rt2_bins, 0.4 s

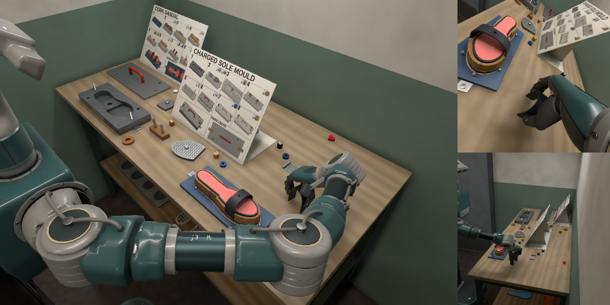R 611 -249 47, 0 -1 -100, 22 97 -1, 52, tips 15 14 125, 24 81 126, 6 81 125, -10 40 61, -21 39 56. Base. Camera 46 -519 772, 52 52 -68, 70 -71 -1

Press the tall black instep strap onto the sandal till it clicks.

0 127 131 194 128 128 123 157 128 128 128 128 128 128 128 128 128 128 129 125 127 129 126 128 128 128
